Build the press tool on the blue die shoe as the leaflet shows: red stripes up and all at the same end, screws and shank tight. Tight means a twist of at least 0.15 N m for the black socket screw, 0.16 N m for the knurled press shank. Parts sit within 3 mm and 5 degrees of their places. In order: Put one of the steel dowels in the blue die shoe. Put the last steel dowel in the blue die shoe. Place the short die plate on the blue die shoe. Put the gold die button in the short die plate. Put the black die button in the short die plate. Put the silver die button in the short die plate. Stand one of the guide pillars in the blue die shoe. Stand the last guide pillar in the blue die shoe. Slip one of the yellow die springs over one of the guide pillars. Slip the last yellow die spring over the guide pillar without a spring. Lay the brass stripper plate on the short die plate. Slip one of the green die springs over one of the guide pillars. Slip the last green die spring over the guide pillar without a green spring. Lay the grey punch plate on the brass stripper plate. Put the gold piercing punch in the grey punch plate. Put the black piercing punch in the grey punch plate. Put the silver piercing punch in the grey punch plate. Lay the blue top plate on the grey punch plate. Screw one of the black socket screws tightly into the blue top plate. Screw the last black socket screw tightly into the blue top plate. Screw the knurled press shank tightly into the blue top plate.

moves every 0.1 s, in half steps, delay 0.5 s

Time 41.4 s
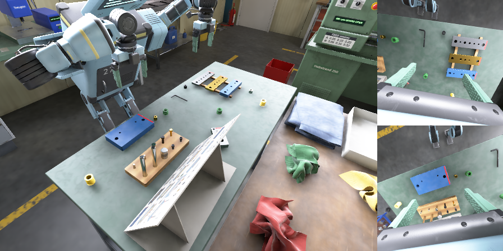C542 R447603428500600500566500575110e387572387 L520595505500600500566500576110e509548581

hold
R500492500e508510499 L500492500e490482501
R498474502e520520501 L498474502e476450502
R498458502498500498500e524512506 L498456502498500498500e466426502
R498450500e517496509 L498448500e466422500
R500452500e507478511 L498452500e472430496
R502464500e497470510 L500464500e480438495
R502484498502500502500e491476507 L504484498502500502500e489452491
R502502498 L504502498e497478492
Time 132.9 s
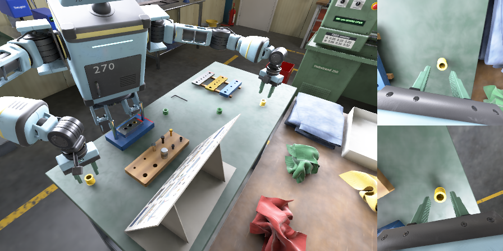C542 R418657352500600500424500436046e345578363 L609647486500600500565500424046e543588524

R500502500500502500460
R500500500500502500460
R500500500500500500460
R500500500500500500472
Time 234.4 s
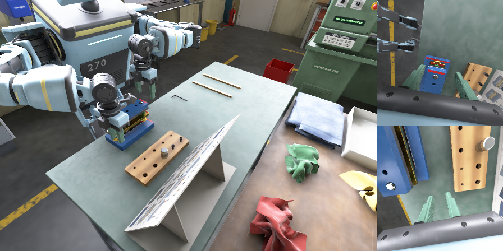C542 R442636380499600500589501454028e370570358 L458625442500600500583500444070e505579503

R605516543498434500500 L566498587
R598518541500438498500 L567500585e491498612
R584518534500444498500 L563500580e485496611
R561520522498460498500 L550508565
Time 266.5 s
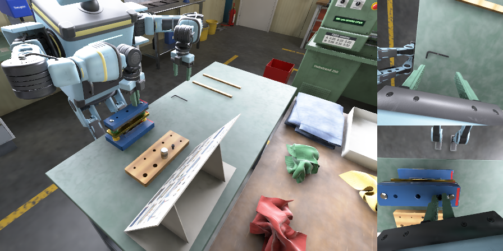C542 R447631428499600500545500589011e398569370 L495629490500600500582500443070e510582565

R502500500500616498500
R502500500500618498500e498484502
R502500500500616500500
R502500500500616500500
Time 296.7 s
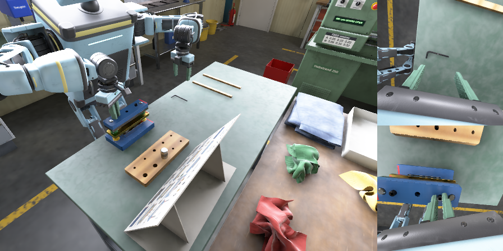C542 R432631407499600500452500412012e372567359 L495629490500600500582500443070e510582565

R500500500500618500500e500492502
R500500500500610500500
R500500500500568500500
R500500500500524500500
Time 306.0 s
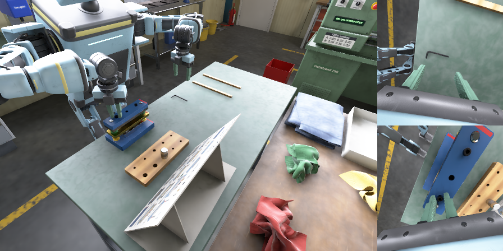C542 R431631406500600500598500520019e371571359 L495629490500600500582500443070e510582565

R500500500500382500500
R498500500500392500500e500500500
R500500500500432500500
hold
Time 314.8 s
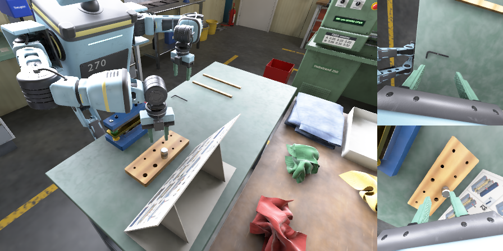C542 R478638382500600500594500533044e401578371 L495629490500600500582500443070e510582565

hold
hold
hold
R500512498
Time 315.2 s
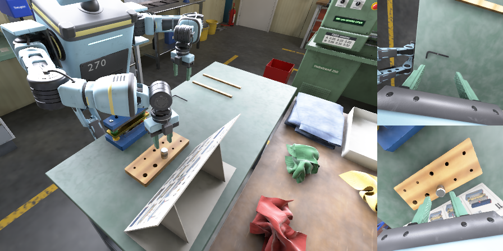C542 R481642380499600500579501561044e405580374 L495629490500600500582500443070e510582565

R500526498
R498536500502500500500
R498538500
R500532498
R500524500
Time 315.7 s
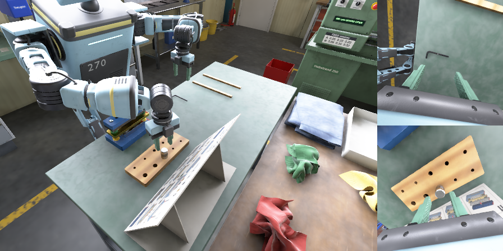C542 R482643380500600499580501561044e405581374 L495629490500600500582500443070e510582565

R500512500
hold
R500500500
hold
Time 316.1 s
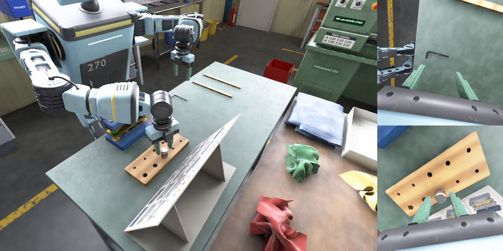C542 R481650379500600500580500561044e406585374 L495629490500600500582500443070e510582565

R500500500500500500460
R500500500500500500460
R500500500500500500463
hold
hold
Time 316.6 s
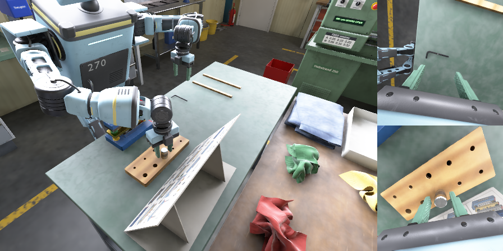C542 R481653379500600500580500561044e406586375 L495629490500600500582500443070e510582565

hold
R500480500
R498456502
R489430509500496498500
R476420522500488500500
R461426538500464500500
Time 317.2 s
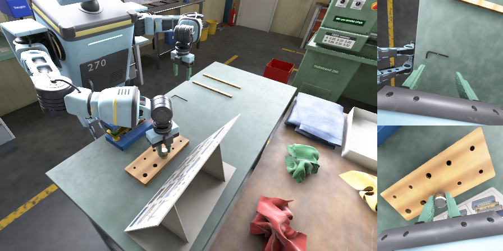C542 R481653379500600500580500561026e406586375 L495629490500600500582500443070e510582565

R447440551500438500500
R434452560500426500500
R428456565500424502500e461472479
R425458567500424502500e461472481
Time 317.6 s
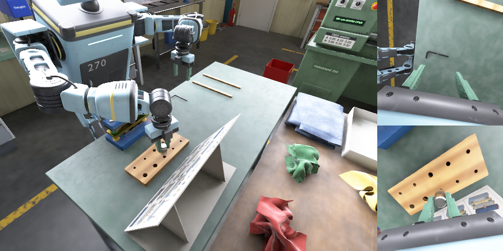C542 R480645380500600500579500562026e404582373 L495629490500600500582501443070e510582565

R425456567502424502500e467476486
R423458569502424502500e469480488
R423462567500424500500e473482490
R430468564500426500500e480488493
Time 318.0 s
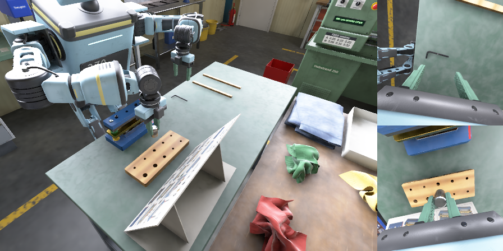C542 R470632390501600500549500587026e396575368 L495629490500600500582501443070e510582565

R438480554500434502500e490492497
R457500537500458502500e494500498
R477522521502480502500e498510498
R491528509
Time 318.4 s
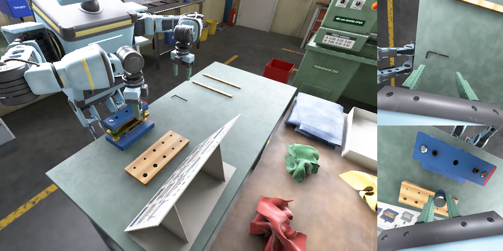C542 R454622404500600500494500600026e388570364 L495629490500600500582500443070e510582565

R498522502
R500512502
hold
hold
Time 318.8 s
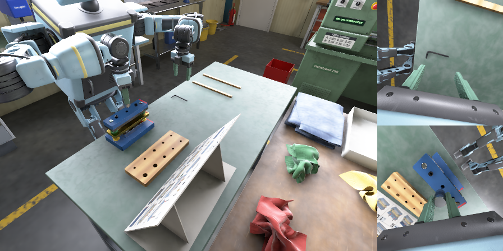C542 R441619416501600499451501587026e385568363 L495629490500600500582500443070e510582565

hold
R500498498
R498498496498500498500
R498500496
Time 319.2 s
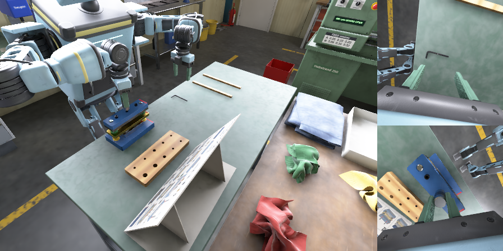C542 R440624417500600500449500586026e385571363 L495629490500600500582500443070e510582565

R500504500
R500506500
R500506500
R500504500
R500506500
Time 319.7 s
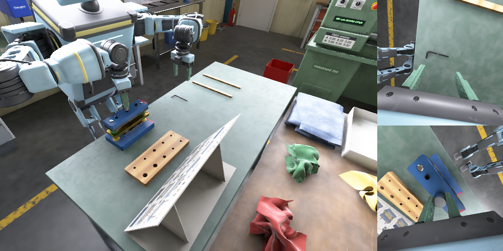C542 R439624416501600499449501586026e385571363 L495629490500600500582500443070e510582565

hold
hold
R500500500500550500500
R500500500500598500500
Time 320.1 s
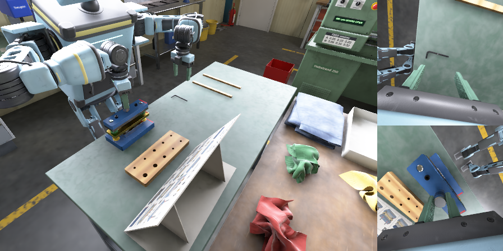C542 R440625416501600499449501586026e384571363 L495629490500600500582500443070e510582565

R500500500500614500500e500488502
R500500500500616500500
R500500500500616500500
R500500500500616500500e500488502
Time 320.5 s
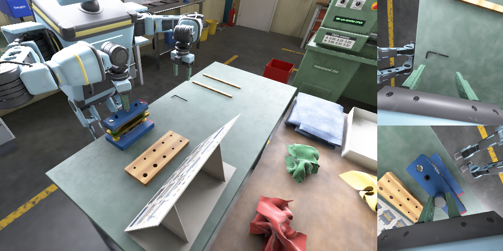C542 R440625416501600500453501588026e385572363 L495629490500600500582500443070e510582565

R500500500500616500500
R498500500500616500500
R498500500500616500500e500488502
R498500500500616502500
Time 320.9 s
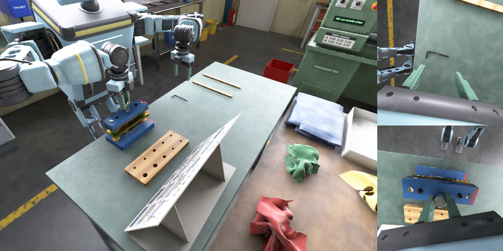C542 R439626416500600499536501593026e384570363 L495629490500600500582500443070e510582565

R498500500500616502500
R498500500500616500500e498488502
R498500500500616500500
R498500500500616500500e498486502
